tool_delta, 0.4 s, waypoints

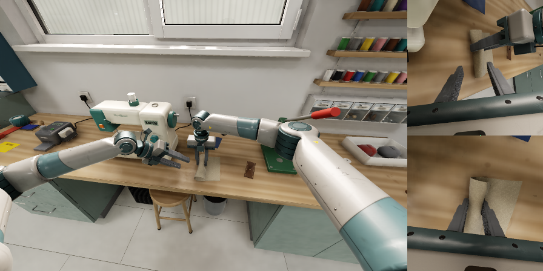R -9 569 509, 0 100 0, 99 0 -11, 31. L -100 507 453, 70 67 23, 70 -71 -8, 56. Base. Camera 588, 0 61 80, 100 0 0

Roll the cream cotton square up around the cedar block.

R501506496510500500495 L500503503500500500500 B500500500
